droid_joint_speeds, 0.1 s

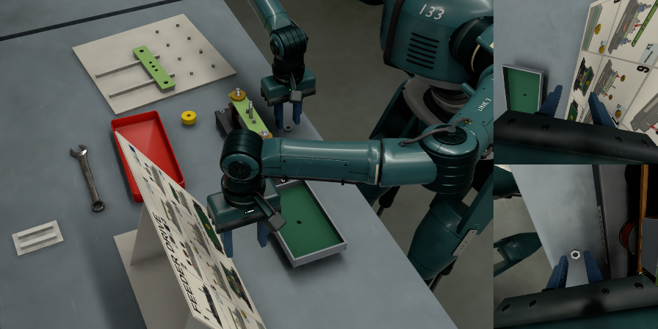R joints 98 43 -120 134 -103 68 7, 296 -151 29, -1 0 -100, 100 -9 -1, 30. L joints 97 31 -97 65 -82 89 -61, 584 222 151, 0 -1 -100, 100 -8 0, 50. Torso joints 405. Base. Camera 933 973 1128, -31 -65 -69, -90 44 -2

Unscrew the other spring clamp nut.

[0.34, 0.16, 0.31, 0.14, 0.53, 0.25, 0.91, 0.73, -0.04, 0.00, -0.01, 0.01, -0.02, -0.04, 0.01, 0.54, 0.024, 0.000, 0.000, 0.00]
